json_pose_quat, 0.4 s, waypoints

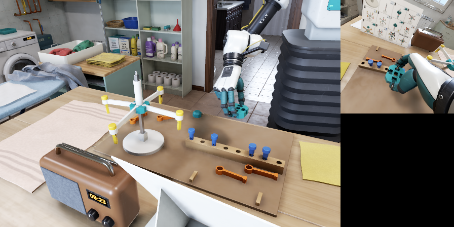R 492 -359 157, 13 28 -95, 91 -42 0, 51, tips 15 14 124, 24 80 126, 6 81 125, -10 43 56, -22 42 51. Base. Camera 1239 -383 553, -84 -22 -49, -24 97 -4
{"arm": {"position": [0.492, -0.359, 0.157], "rotation": [0.086, -0.833, -0.530, -0.131], "gripper": 0.051, "thumb": [0.015, 0.014, 0.124], "index": [0.024, 0.080, 0.126], "middle": [0.006, 0.081, 0.125], "ring": [-0.010, 0.043, 0.056], "little": [-0.022, 0.042, 0.051]}, "base": [0.000, 0.000, 0.000]}

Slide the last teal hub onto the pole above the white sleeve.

{"arm": {"position": [0.504, -0.457, 0.226], "rotation": [0.048, -0.940, -0.304, -0.147], "gripper": 0.036, "thumb": [0.017, 0.032, 0.121], "index": [0.023, 0.068, 0.124], "middle": [0.007, 0.074, 0.124], "ring": [-0.010, 0.042, 0.056], "little": [-0.021, 0.041, 0.052]}}
